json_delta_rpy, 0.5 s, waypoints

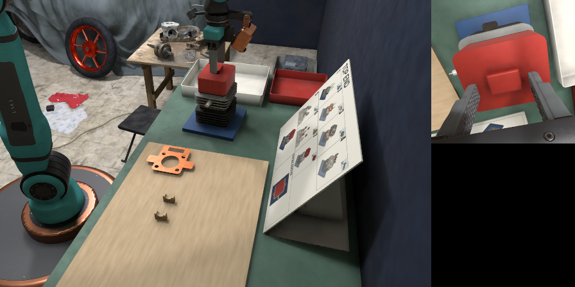R 641 66 989, 0 0 -100, 41 91 0, 60. Camera 543 -861 1442, 8 77 -63, 100 -10 0

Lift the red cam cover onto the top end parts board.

{"arm": {"position": {"x": 0.4, "y": 0.0, "z": -17.8}}}
